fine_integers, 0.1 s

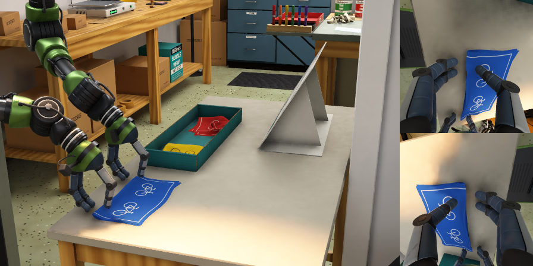R 374 -104 27, 21 0 -98, -98 1 -21, 32, tips 0 -25 145, 12 24 147, -12 24 146. L 375 81 27, 22 0 -98, 98 0 22, 32, tips 0 25 145, 12 -24 147, -12 -24 147. Base. Camera 1001 -1144 621, -31 89 -34, 94 33 -1
37431,-10444,2656,-21009,21178,-2305,3230,0,-2529,14538,1152,2411,14666,-1152,2412,14637,37493,8091,2698,21115,21022,2299,3180,0,2500,14536,1151,-2386,14673,-1152,-2394,14686,0,0,0

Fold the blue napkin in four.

36190,-10276,2642,-21384,21438,-1642,3276,0,-2579,14535,1152,2382,14656,-1152,2397,14645,36299,8199,2592,21462,21372,1602,3246,0,2510,14564,1152,-2384,14679,-1151,-2381,14655,2,-6,-4
